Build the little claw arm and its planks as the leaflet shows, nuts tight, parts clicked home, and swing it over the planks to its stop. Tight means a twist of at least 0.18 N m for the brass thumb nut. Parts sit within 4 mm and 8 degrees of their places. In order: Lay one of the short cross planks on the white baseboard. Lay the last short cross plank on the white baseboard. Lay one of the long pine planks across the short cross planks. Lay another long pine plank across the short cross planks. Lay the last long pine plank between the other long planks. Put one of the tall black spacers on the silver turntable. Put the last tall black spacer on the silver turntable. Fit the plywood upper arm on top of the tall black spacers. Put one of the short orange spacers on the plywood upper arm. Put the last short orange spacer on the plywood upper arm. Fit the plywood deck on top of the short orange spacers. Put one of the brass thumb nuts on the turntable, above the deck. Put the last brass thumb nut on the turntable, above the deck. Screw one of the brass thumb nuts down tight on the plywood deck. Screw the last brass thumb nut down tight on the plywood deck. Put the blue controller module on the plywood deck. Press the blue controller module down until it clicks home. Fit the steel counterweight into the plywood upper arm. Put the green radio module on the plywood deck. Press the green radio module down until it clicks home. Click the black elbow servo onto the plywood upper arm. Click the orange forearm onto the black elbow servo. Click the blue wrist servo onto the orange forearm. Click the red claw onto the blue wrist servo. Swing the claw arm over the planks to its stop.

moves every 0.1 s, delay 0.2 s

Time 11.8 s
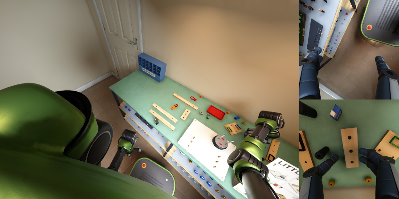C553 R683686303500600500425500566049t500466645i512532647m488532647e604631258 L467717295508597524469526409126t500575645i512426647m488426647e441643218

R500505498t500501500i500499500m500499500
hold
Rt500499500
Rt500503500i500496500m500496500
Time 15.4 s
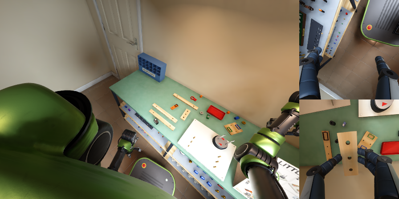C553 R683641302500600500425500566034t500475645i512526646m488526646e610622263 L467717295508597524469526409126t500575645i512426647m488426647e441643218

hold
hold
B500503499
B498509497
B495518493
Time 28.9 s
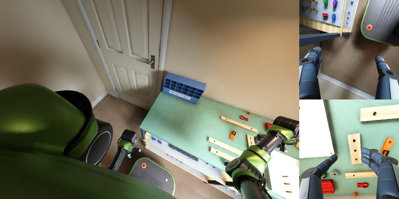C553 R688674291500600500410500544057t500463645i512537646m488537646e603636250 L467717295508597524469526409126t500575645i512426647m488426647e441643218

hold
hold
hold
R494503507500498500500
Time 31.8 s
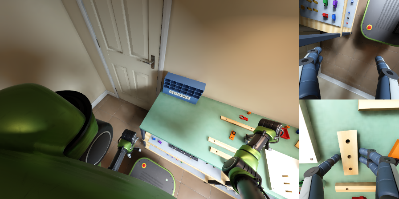C553 R684690297500600500408500539044t500470645i512531646m488531646e601637251 L467718295508597524469526409126t500575645i512426647m488426647e441643218

Rt500504500i500495500m500496500
Rt500501500i500495500m500496500
Rt500503500i500498500m500498500
Rt500510497i500493498m500493498
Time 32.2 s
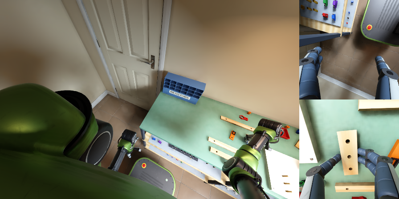C553 R684690297500600500408500539038t500473645i512527647m488527647e601637251 L467718296508597524469526409126t500575645i512426647m488426647e441643218

Rt500517495i500488497m500488497
Rt500518493i500486496m500486496
Rt500518494i500485496m500486496
Rm500485496
hold
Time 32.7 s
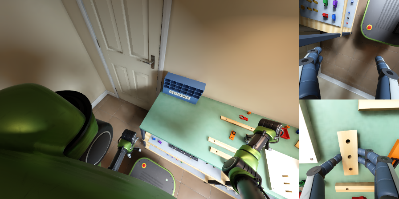C553 R684690297500600500408500539034t500475644i512527646m488527646e600637251 L467718296508597524469526409126t500575645i512426647m488426647e441643218

hold
R501488490
R504477479500501500500
R508470461500502500500
R511471447500502500500
R512476437500502500500
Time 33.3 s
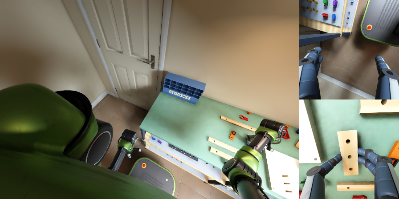C553 R685685293500600499408500540034t500475644i512527646m488527646e600639248 L467718295508597524469526408126t500575645i512426647m488426647e441643217

R513479433500502500500
R513481432500503500500
R513482432
R513483432500503500500
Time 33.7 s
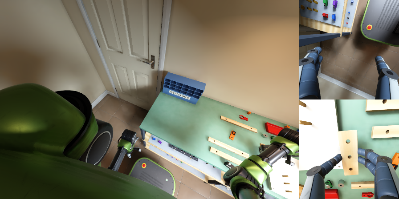C553 R690677272500600500409500542034t500475644i512527646m488527646e600642239 L467718296508597524469526409126t500575645i512426647m488426647e441643218

R513485434
R511490443500502500500
R508496456
R504500474
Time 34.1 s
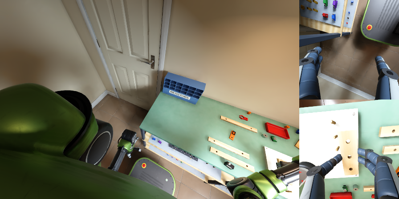C553 R695672249500600500411500545034t500475644i512527646m488527646e602644230 L467718296508597524469526409126t500575645i512426647m488426647e441643218

hold
hold
hold
hold
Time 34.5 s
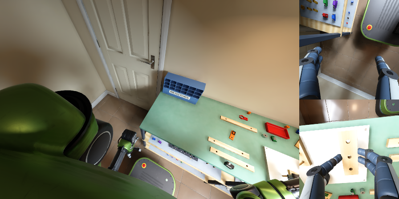C553 R697672241500600500411500546034t500475644i512527646m488527646e602644228 L467718296508597524469526409126t500575645i512426647m488426647e441643218

hold
R499505499499501500500
R499511500
R499513500
R499510500
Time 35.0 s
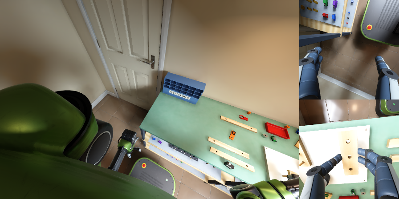C553 R697674241500600500411500546034t500475644i512527646m488527646e602644228 L467718296508597524469526409126t500575645i512426647m488426647e441643218

R499505500500500500500
R498502499
hold
hold
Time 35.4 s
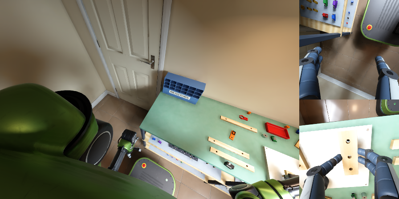C553 R697677241499600499411500546034t500475644i512527646m488527646e601644228 L467718296508597524469526409126t500575645i512426647m488426647e441643218

R499500500
R499502500500499500500t500516495
R499504500
R498505499
R498506499
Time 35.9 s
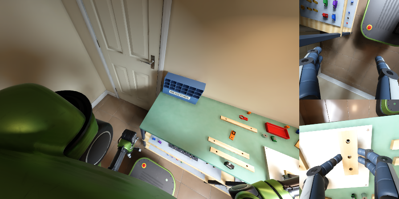C553 R697678241499600499411500546034t500475644i512527646m488527646e601644228 L467718296508597524469526409126t500575645i512426647m488426647e441643218

R499506499
R499506500
R499506500
R499506500
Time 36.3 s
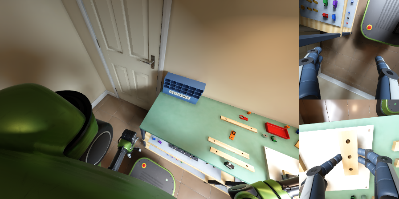C553 R697680241499600499411500546034t500475644i512527646m488527646e601645227 L467718296508597524469526409126t500575645i512426647m488426647e441643218

R499505499
R499505499
R499505499
R498506500
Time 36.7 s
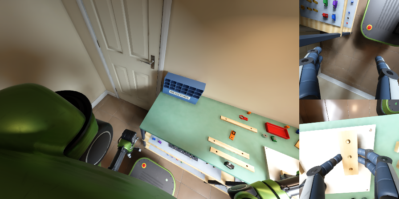C553 R697682241499600499411500546034t500475644i512527646m488527646e600645227 L467718296508597524469526409126t500575645i512426647m488426647e441643218

R498506500
R498506500
R499506500
R499504499
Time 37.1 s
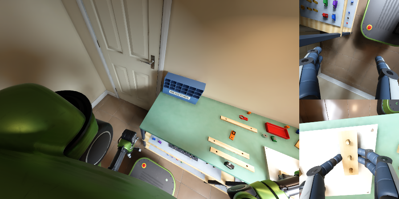C553 R697685241499600499411500546034t500475644i512527646m488527646e600645227 L467718296508597524469526409126t500575645i512426647m488426647e441643218

R499502499
hold
hold
R499501500t500508498i500492498m500492498
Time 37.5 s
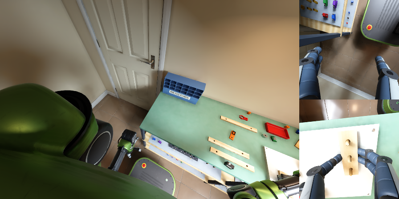C553 R697686241499600499411499546034t500475644i512527646m488527646e600645227 L467718296508597524469526409126t500575645i512426647m488426647e441643218

R499497501t500501500i500499500m500499500
R500488506501501499500t500499500i500502500m500502500
R503478514504504497500t500498500i500503500m500503500
R507476528513511494500t500497500i500504500m500504500
R509481541522518491500t500494500i500504500m500504500
